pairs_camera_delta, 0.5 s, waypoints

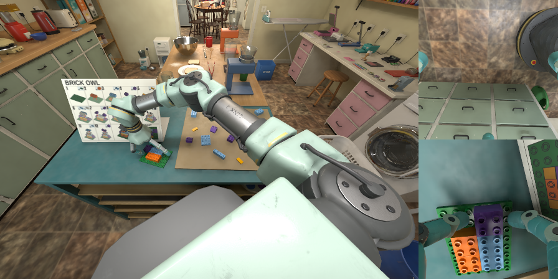R -285 43 666, 4 60 80, 78 -51 35, 102, tips 0 -34 147, 30 17 147, -95 55 130. L -539 230 245, 0 64 77, 85 -41 34, 142, tips 0 82 147, 71 -41 147, -71 -41 147. Base. Head -32 50. Camera 1432, 0 -64 -77

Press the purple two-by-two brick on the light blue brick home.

R: position x=-6 y=-20 z=-15 rotation rx=-2.5 ry=-4.2 rz=-1.8 grip=-1 thumb thumb_x=+0 thumb_y=-1 thumb_z=-1 index index_x=+0 index_y=+1 index_z=+0 middle middle_x=+0 middle_y=+0 middle_z=+0 | L: position x=+0 y=+0 z=+0 rotation rx=+0.0 ry=+0.0 rz=+0.1 | base forward=+0 left=+0 turn_left=+0.0 | head pan=+0.1 tilt=+0.0
